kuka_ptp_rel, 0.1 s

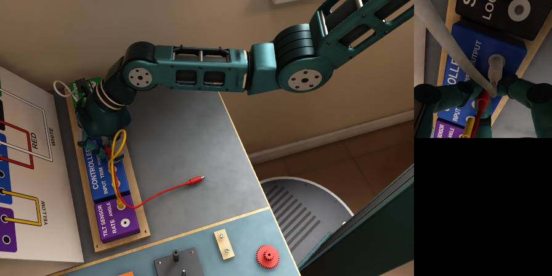R joints -47 22 68 16 -47 170, 388 405 54, -8 17 -98, -59 -80 -9, 5, tips 0 -9 150, 11 6 149, -9 5 150. Torso joints 774. Base. Camera -5 544 757, 35 -39 -85, -68 -73 6

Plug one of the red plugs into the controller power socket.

PTP_REL {A1 0.01, A2 -0.13, A3 0.68, A4 -0.15, A5 -0.51, A6 0.21}
GRIP(9.3)
SET_middle({middle_x -0.5, middle_y 2.0, middle_z 1.5})
